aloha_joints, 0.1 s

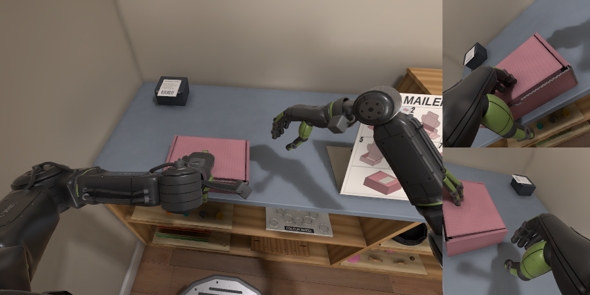R joints 42 38 -31 104 73 -75 -2, 493 -121 153, -6 26 -96, 69 71 15, 31, tips 15 24 124, 21 70 125, 4 70 125, -12 71 122, -28 73 109. L joints 52 32 -76 136 17 -106 82, 379 75 92, 10 0 -99, -99 0 -10, 88, tips 15 2 124, 21 -100 125, 4 -102 124, -13 -97 122, -27 -96 107. Torso joints 351. Base. Head 6 50. Camera 99 7 575, 64 7 -77, 10 -99 0
[0.904, 0.567, -1.321, 2.373, 0.294, -1.847, 1.435, 0.92, 0.015, 0.002, 0.124, 0.021, -0.100, 0.125, 0.004, -0.102, 0.124, -0.013, -0.097, 0.122, -0.027, -0.096, 0.107, 0.742, 0.655, -0.536, 1.822, 1.270, -1.302, -0.033, 0.33, 0.015, 0.024, 0.124, 0.021, 0.070, 0.125, 0.004, 0.070, 0.125, -0.012, 0.071, 0.122, -0.028, 0.073, 0.109, 0.351, 0.000, 0.000, 0.000, 0.103, 0.874]

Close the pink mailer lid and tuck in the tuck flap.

[0.896, 0.574, -1.326, 2.367, 0.302, -1.831, 1.444, 0.87, 0.015, 0.002, 0.124, 0.021, -0.096, 0.125, 0.005, -0.096, 0.125, -0.013, -0.097, 0.122, -0.027, -0.096, 0.107, 0.744, 0.655, -0.535, 1.822, 1.271, -1.304, -0.032, 0.33, 0.015, 0.024, 0.125, 0.021, 0.070, 0.125, 0.004, 0.070, 0.125, -0.012, 0.071, 0.122, -0.028, 0.073, 0.109, 0.350, 0.000, 0.000, 0.000, 0.104, 0.873]
